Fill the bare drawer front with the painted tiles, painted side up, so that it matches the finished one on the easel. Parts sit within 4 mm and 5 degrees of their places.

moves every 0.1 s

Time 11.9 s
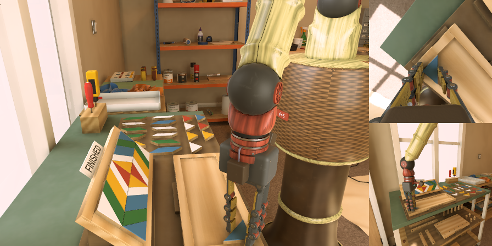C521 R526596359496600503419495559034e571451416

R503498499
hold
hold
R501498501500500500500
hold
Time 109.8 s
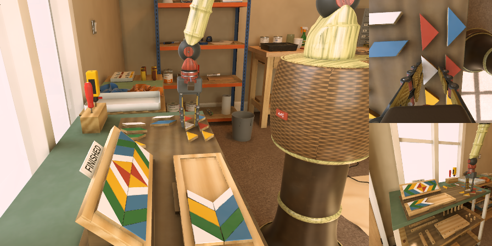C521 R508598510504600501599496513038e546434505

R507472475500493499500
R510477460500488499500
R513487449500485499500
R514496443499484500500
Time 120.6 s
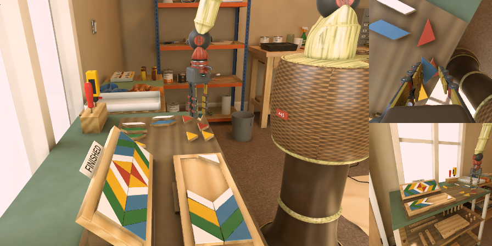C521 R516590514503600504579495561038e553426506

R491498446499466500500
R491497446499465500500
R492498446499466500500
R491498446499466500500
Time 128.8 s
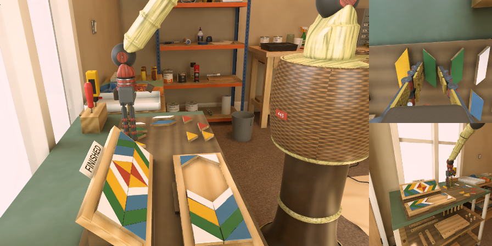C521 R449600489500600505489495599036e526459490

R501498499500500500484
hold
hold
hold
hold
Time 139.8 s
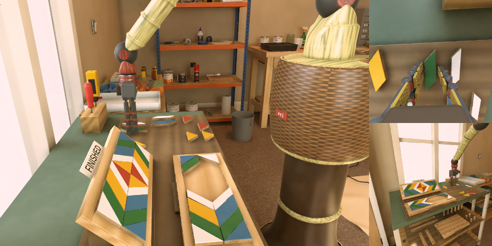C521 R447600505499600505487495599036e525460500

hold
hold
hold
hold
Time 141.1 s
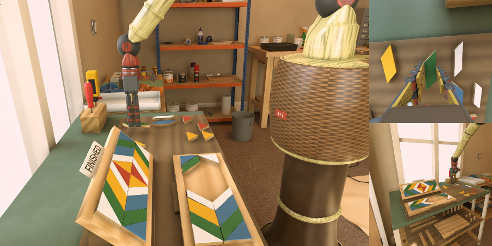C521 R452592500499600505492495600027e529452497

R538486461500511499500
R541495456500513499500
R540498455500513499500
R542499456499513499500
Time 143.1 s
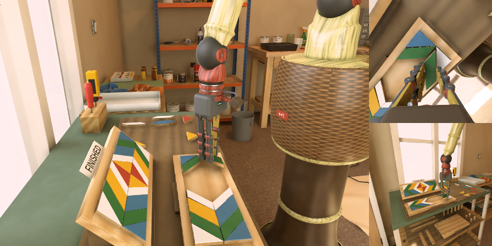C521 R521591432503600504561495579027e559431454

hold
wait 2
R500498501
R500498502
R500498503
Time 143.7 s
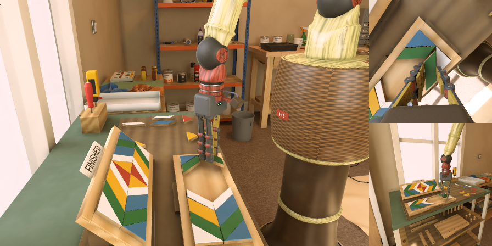C521 R521591432503600504561495579027e559431454

hold
hold
hold
R500500501
R501502501
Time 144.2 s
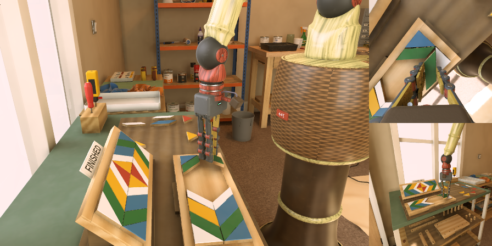C521 R521592432503600504561495579027e559431454

R501504501
R501505501
R500505501
R500503501
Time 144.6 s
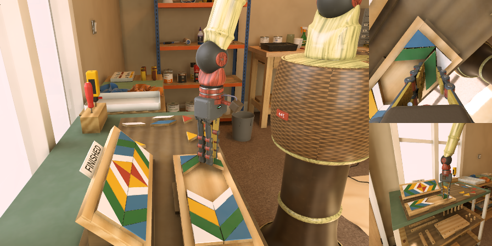C521 R521594432503600504561495579027e558433453

R499501501
R498499503
R498499505
R498499505
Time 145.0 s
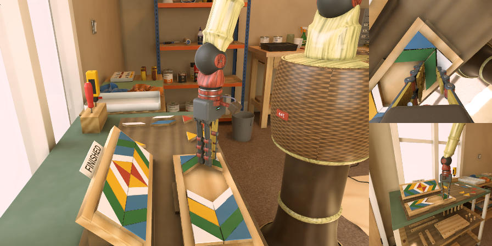C521 R520595432503600504561495579027e557433454

R499499504
hold
hold
R500498501500500501514
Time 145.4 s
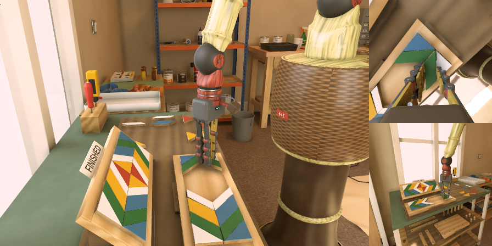C521 R520595433503600504561495579027e557434454

R500498501500500501506
hold
hold
hold
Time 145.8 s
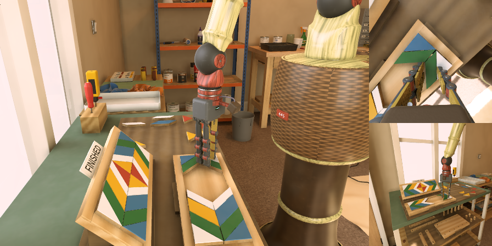C521 R519595433502600504561496579033e557433454

hold
R501498502
R500495504
R498490507500500500510
R490487517500497500500
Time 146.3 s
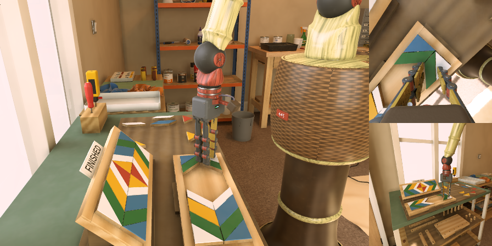C521 R519594434502600504561496579033e558432455

R481487528500494500500
R471491538500490500500
R464494543500486500500
R459498543500484500500
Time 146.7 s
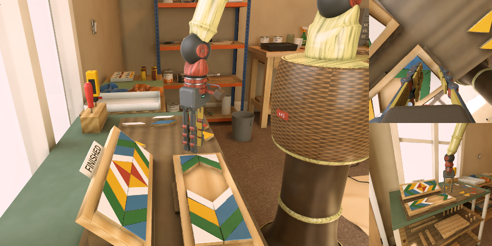C521 R508590447502600504551496586041e553431465

R455500539500484500500
R453500536501484500500
R451500534501483501500
R449499530500483501500
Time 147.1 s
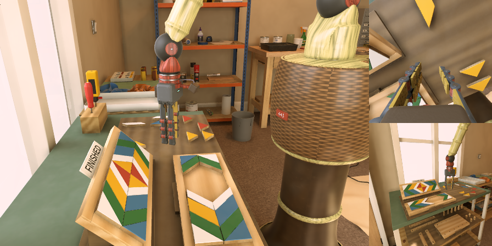C521 R488591462502600504530496595043e544436474

R447498526500483501500
R444498520501484501500
R441500515501484501500
R447505511500484501500
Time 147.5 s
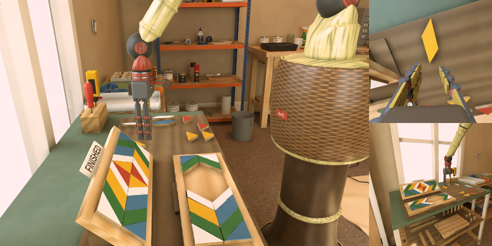C521 R464591471501600504507496600043e534446480

R456509508500484501500
R472510505500487501500
R485508501500491502500
R496505500
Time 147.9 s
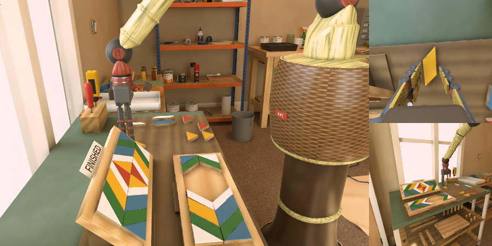C521 R449595473501600504488496599043e528456482

hold
hold
hold
hold
hold
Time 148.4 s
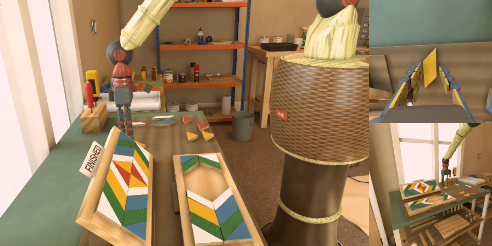C521 R449596473499600504488496599043e528457481

R502498499
hold
R502498499
hold
hold
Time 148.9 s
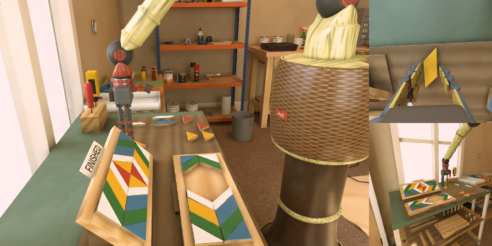C521 R449596472499600504488496599043e528457481

R501502500
R502506500
R503508500
R502505500
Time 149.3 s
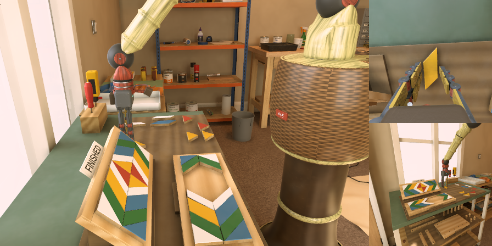C521 R450599472499600504488496599043e527458481

R501503500
R502502500
hold
hold
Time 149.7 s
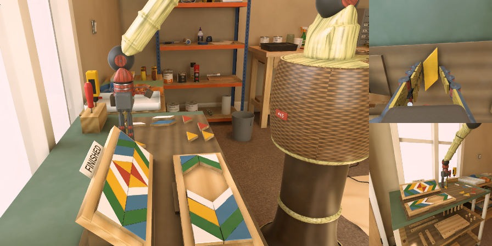C521 R450600472499600504488496599043e527459481

R501498500
R501498500500499500484
hold
R501498500500500500500
hold
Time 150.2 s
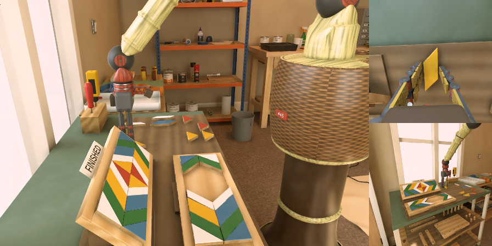C521 R450600472499600504487496599039e527459481

hold
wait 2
R501499500500500500492
hold
hold
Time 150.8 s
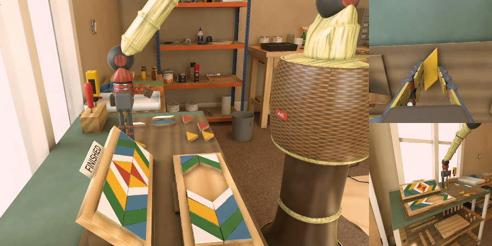C521 R450600472499600504487496599034e527460481

R502493501
R504486501
R512476501500502500500
R523471500500505500500
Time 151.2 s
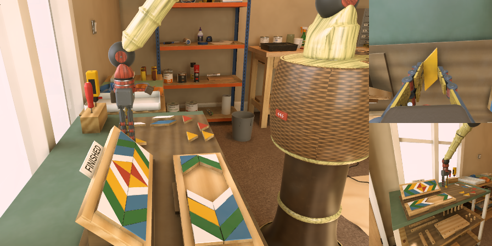C521 R451596472499600504488496599034e529455481

R537475499500509500500
R548485497500512499500
R555494494500513499500
R556497490500512499500
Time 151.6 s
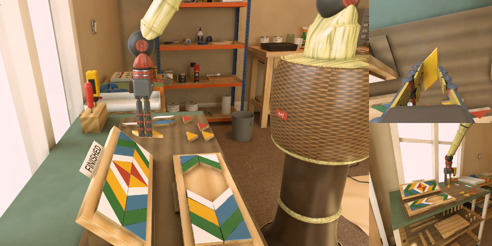C521 R469589471499600504503496600034e537441480

R555499484500512499500
R554499477500513499500
R551499471500513499500
R548498467500513499500
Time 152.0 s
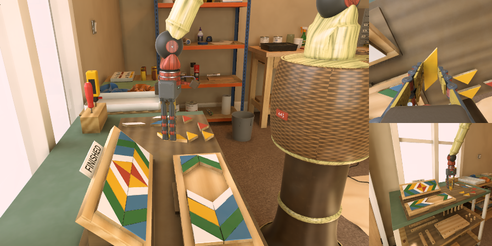C521 R491589463500600504521496598034e547433474

R543499463500513499500
R538498460500512499500
R534499457499512499500
R530499455499513499500
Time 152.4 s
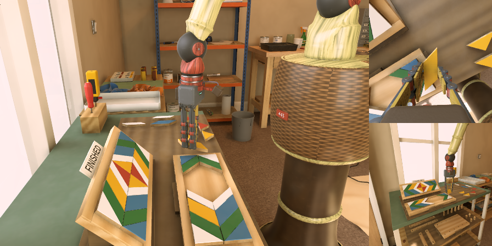C521 R508589447501600505537495593034e554430464

R526499454499513499500
R522499454499513500500
R517500457499512500500
R514502463499512500500
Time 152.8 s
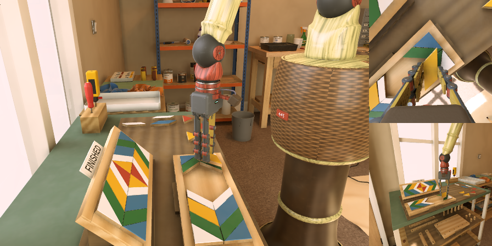C521 R518590428502600505554495584034e560431452

R508504475499509500500
R504505486499506500500
R501503495
R500500499499501500500
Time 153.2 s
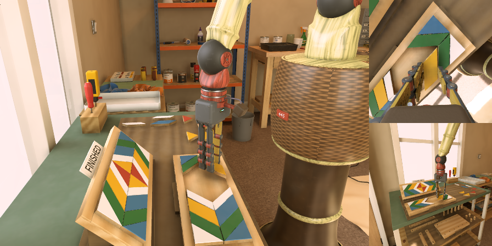C521 R521592420503600504561495579034e561433448

hold
hold
hold
hold
R500498502
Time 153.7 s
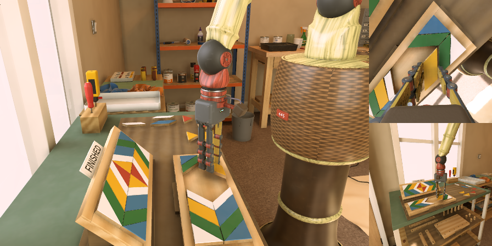C521 R521592420502600504561496579034e561433448

hold
hold
hold
R501498502
R501499503
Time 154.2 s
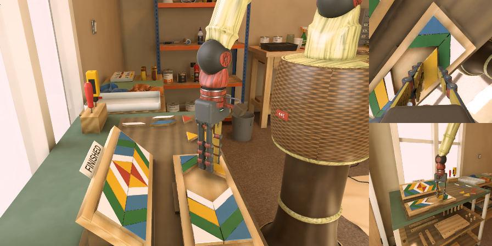C521 R521592420502600504561496579034e561433448

R501500504500501500500
R501501504
R501501503
R501502501
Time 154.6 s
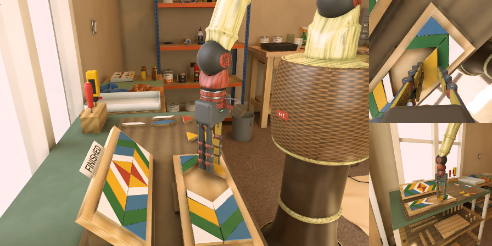C521 R521593421503600504562495578034e560434448

R501503500
R501504500
R500502501
R501500503
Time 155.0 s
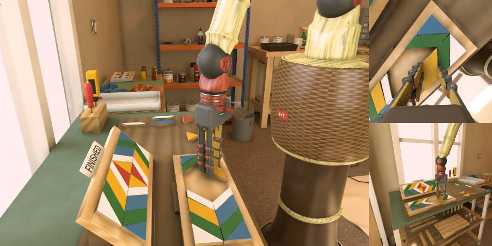C521 R521595421503600504562495578034e560435447

R502499505
R502499505
R501498503
hold
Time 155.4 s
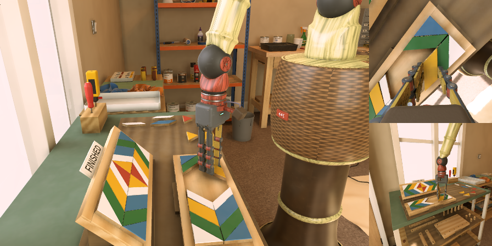C521 R521595422502600504562496578034e559435448

hold
hold
R501498502500500500515
R501498502500500500505
